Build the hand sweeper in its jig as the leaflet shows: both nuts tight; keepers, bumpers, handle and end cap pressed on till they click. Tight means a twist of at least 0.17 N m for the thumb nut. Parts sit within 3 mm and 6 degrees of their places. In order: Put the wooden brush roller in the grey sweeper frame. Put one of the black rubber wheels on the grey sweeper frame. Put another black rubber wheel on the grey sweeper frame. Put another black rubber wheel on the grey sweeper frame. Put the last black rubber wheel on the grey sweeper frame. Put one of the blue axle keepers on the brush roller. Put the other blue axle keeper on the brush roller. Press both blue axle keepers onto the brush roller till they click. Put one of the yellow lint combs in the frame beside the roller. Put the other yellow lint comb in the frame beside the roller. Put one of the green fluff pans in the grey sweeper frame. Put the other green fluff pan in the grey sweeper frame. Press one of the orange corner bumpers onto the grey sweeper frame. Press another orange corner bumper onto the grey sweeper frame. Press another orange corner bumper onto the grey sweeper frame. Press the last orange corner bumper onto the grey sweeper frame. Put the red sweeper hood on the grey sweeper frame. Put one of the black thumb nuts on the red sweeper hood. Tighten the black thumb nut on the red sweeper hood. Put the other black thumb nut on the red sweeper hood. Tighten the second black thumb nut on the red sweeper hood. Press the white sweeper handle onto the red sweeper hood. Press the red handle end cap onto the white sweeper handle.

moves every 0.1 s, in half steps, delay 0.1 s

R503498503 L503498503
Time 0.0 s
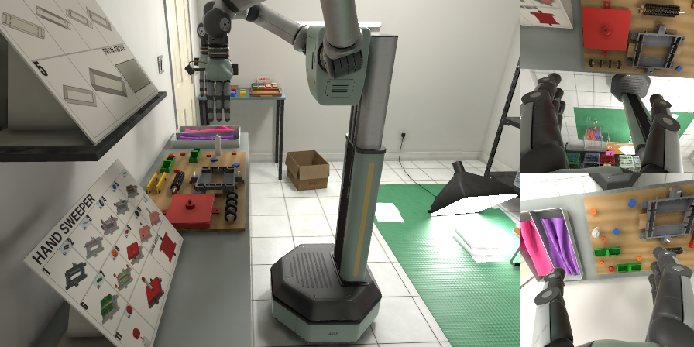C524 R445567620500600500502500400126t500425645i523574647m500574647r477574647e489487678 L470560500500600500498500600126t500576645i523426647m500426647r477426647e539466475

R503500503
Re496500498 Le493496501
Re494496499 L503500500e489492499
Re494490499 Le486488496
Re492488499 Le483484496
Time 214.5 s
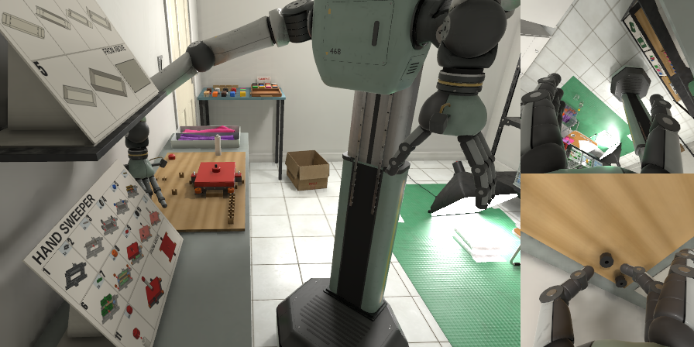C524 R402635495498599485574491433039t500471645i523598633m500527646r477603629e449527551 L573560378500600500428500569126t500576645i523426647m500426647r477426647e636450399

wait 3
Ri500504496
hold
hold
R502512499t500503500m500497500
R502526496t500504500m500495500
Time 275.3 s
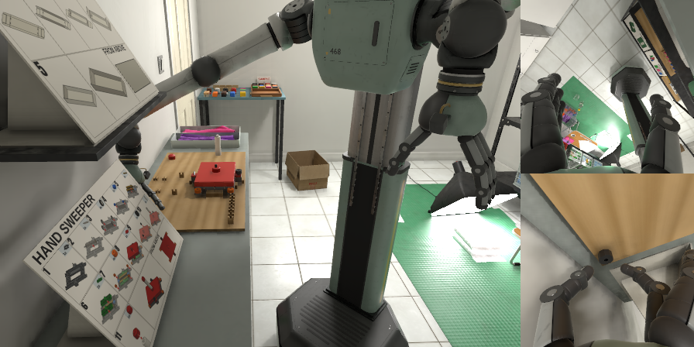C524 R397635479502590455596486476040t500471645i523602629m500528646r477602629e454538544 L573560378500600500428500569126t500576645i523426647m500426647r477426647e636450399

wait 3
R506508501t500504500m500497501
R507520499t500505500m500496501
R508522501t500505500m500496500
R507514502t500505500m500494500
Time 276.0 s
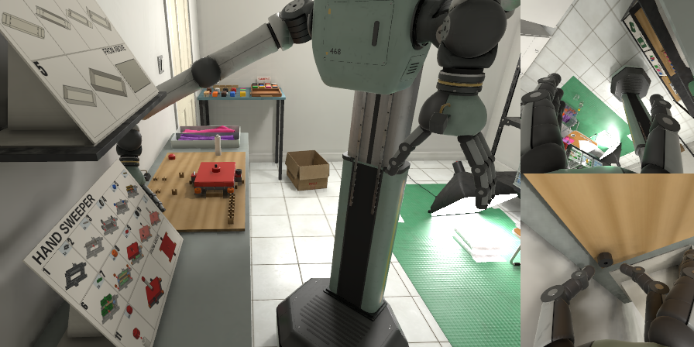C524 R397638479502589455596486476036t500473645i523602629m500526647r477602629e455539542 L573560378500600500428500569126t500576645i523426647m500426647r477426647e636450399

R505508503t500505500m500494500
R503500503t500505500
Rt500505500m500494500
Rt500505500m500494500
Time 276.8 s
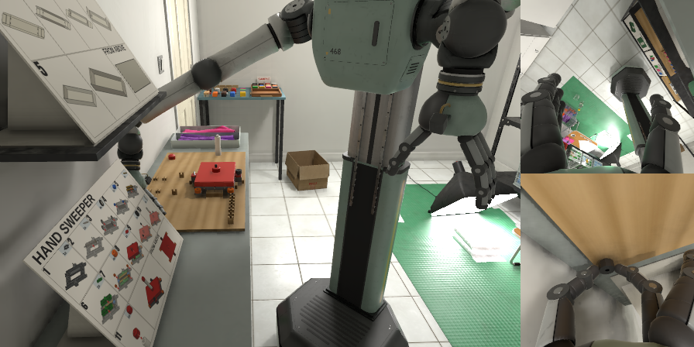C524 R397640479502590455596486476021t500479645i523602629m500518647r477602630e455540540 L573560378500600500428500569126t500576645i523426647m500426647r477426647e636450399

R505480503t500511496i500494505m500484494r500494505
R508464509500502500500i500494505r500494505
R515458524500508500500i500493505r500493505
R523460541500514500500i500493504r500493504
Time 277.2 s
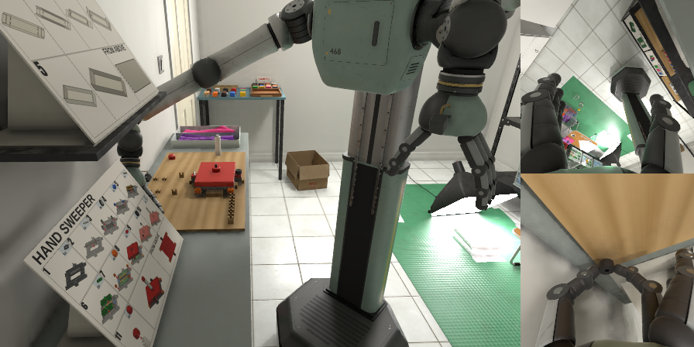C524 R398637479502590456596486476019t500480645i523596635m500517646r477595635e455539546 L573560378500600500428500569126t500576645i523426647m500426647r477426647e636450399

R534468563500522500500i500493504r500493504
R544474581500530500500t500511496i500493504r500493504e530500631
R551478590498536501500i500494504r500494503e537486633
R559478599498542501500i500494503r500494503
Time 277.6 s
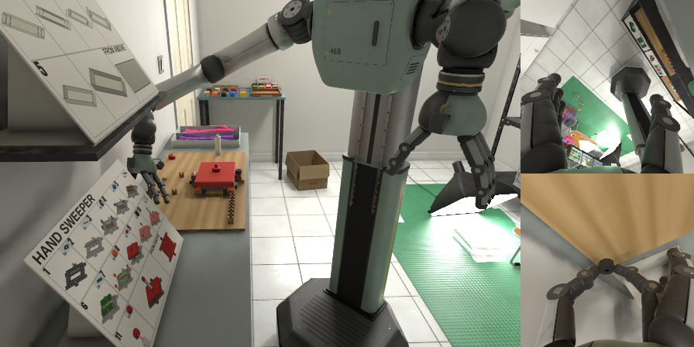C524 R404630492494590457591487460019t500480645i523587640m500517646r477587640e458539573 L573560378500600500428500569126t500576645i523426647m500426647r477426647e636450399

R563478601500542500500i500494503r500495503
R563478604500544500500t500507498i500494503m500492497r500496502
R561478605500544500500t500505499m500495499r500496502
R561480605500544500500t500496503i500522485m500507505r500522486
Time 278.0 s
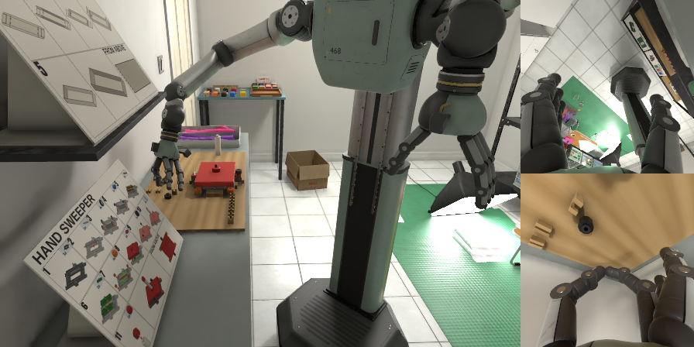C524 R416625515480590461573488433000t500489642i523580644m500504641r477581643e465525599 L573560378500600500428500569126t500576645i523426647m500426647r477426647e636450399

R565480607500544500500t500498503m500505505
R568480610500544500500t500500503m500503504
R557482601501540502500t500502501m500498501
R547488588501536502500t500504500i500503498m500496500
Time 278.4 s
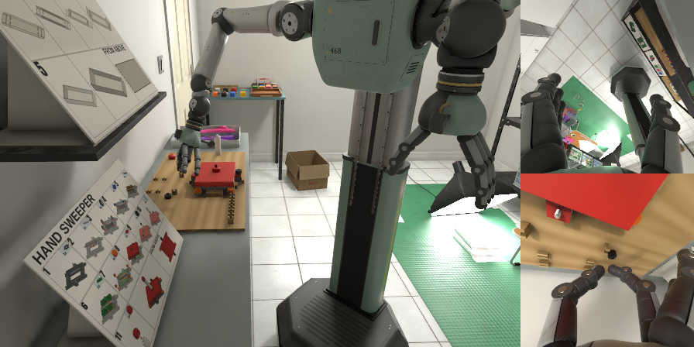C524 R429621538468590471548488413004t500487644i523599631m500509646r477600631e465497606 L573560378500600500428500569126t500576645i523426647m500426647r477426647e635450399

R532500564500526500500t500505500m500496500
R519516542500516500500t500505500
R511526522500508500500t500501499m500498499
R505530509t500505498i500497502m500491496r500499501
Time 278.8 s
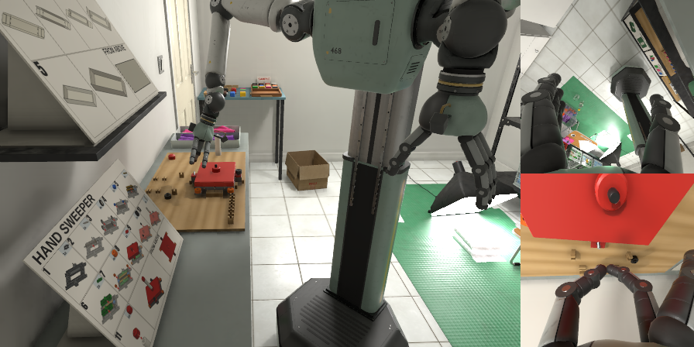C524 R436621552462590478529489405000t500491645i523603629m500506647r477602630e465488604 L573560378500600500428500569126t500576645i523426647m500426647r477426647e635450399

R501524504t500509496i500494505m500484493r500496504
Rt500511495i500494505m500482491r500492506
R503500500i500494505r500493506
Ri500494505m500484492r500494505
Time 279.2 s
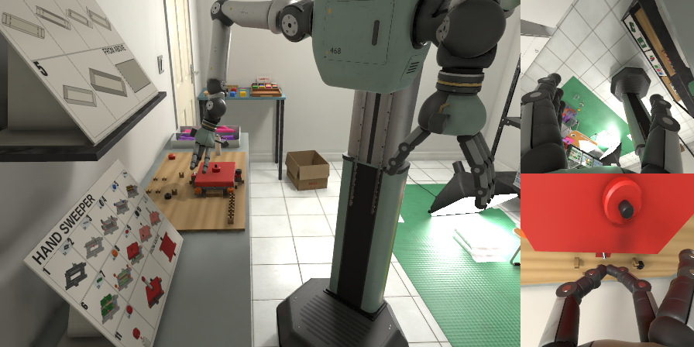C524 R436626554462590479528489405000t500492645i523598633m500504646r477599633e465493606 L573560378500600500428500569126t500576645i523426647m500426647r477426647e635450399

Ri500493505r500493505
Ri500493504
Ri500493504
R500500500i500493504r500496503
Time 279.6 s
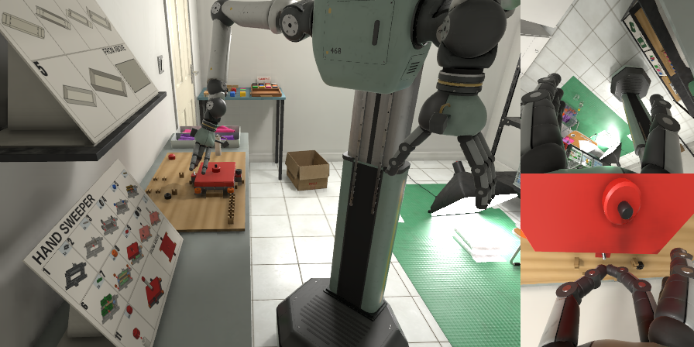C524 R436626554462590479528489405000t500492645i523591638m500504646r477590639e465493606 L573560378500600500428500569126t500576645i523426647m500426647r477426647e635450399

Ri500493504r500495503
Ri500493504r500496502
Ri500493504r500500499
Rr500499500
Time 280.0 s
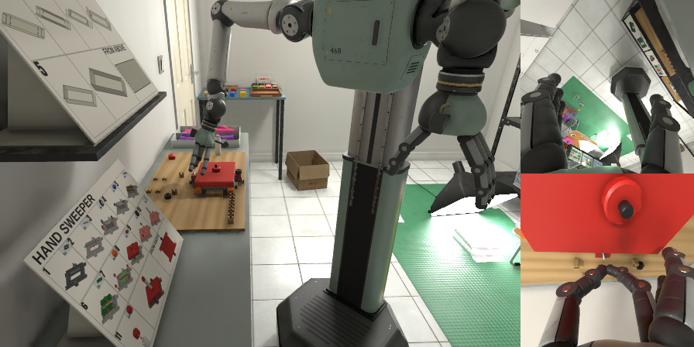C524 R436627554462590479528489405000t500492645i523583643m500504646r477585642e465493606 L573560378500600500428500569126t500576645i523426647m500426647r477426647e635450399

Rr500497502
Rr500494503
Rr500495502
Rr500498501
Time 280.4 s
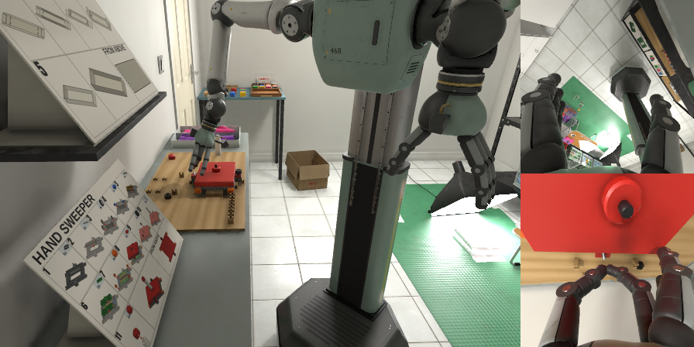C524 R436627554462590479528489405000t500492645i523578645m500504646r477583643e465493606 L573560378500600500428500569126t500576645i523426647m500426647r477426647e635450399

Rr500498501
Rr500498501
Rr500498501
R503494500i500500499
R502482499t500503497i500507496m500493495r500506497
R500468497t500490500i500514492m500510499r500517490
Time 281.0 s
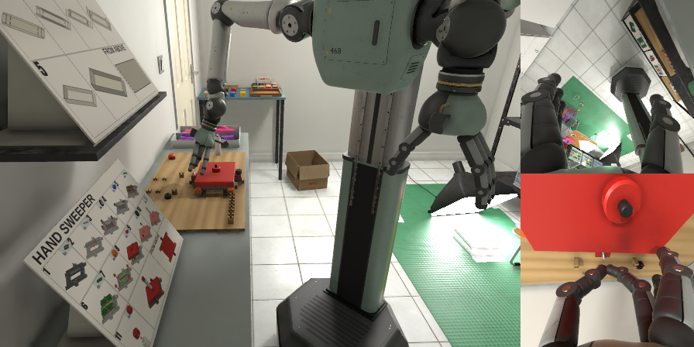C524 R436626553462590479528489405000t500492645i523577645m500504646r477578645e465493606 L573560378500600500428500569126t500576645i523426647m500426647r477426647e635450399

R498466491500494503500t500482500i500519489m500521500r500518489
R490472482500486503500t500482501i500518488m500521501
R476492458501474504500i500513490r500511491
R460510437502460509500
